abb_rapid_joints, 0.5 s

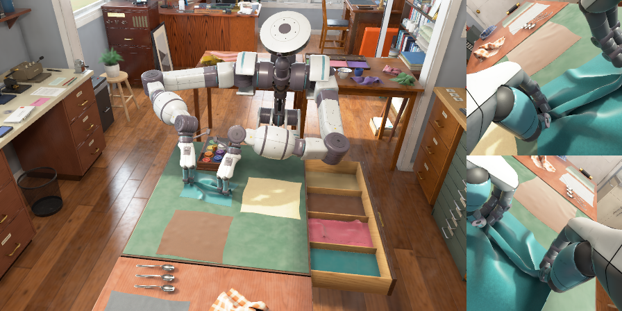R joints 111 78 -84 119 61 -57 43, 686 -371 842, -1 0 -100, 99 12 -1, 0, tips 22 57 150, 25 74 154, 6 65 151. L joints 104 10 -79 100 35 -93 76, 712 -209 819, 0 0 -100, -99 12 0, 0, tips 23 -54 149, 30 -73 152, 6 -72 151. Torso joints 325. Base. Camera 1984 13 1849, -83 -12 -55, -14 99 0
T_ROB_R: MoveAbsJ [110.8,77.8,-83.7,119.4,60.6,-57.0,42.9], vmax, fine, tool0;
T_ROB_R: g_MoveTo 0.0;
T_ROB_R: Set_thumb [21.7,57.3,150.0];
T_ROB_R: Set_index [24.9,73.8,154.5];
T_ROB_R: Set_middle [5.5,65.4,151.1];
T_ROB_L: MoveAbsJ [103.9,9.9,-78.8,100.4,35.2,-92.5,75.6], vmax, fine, tool0;
T_ROB_L: g_MoveTo 0.0;
T_ROB_L: Set_thumb [22.9,-54.3,148.7];
T_ROB_L: Set_index [29.6,-73.1,152.1];
T_ROB_L: Set_middle [5.8,-72.3,150.9];
Set_torso [325.0];
Set_base [0.0,0.0,0.0];

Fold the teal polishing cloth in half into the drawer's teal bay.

T_ROB_R: Set_thumb [26.6,83.7,136.6];
T_ROB_R: Set_index [28.6,47.5,143.7];
T_ROB_R: Set_middle [6.8,60.9,149.1];
T_ROB_L: MoveAbsJ [103.9,10.0,-78.7,100.2,35.2,-92.3,75.4], vmax, fine, tool0;
T_ROB_L: Set_thumb [25.8,-77.7,137.8];
T_ROB_L: Set_index [29.4,-53.4,145.4];
T_ROB_L: Set_middle [6.4,-64.4,149.3];
Set_base [0.0,0.1,0.0];
